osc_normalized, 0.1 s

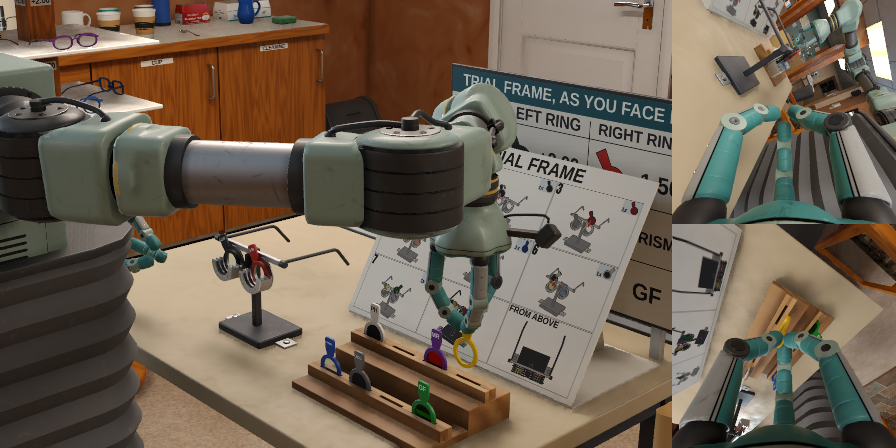R 473 -399 130, 0 0 -100, -100 3 0, 0, tips 0 -10 147, 5 4 146, -7 4 145. L 372 122 104, 15 -98 -11, 3 -10 99, 11, tips 0 14 147, 12 -7 146, -12 -7 146. Base. Camera -440 -1166 633, 64 70 -31, 74 -68 0

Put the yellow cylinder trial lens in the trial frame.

[0.000, 0.000, 0.000, 0.000, 0.000, 0.000, 1.00, 0.000, 0.000, 0.000, 0.000, 0.000, 0.000, 0.000, 0.000, 0.000, 0.000, 0.000, 0.000, 0.000, 0.000, 0.000, 0.84, 0.000, 0.000, 0.000, 0.000, 0.000, 0.000, 0.000, 0.000, 0.000, 0.000, 0.000, 0.000]
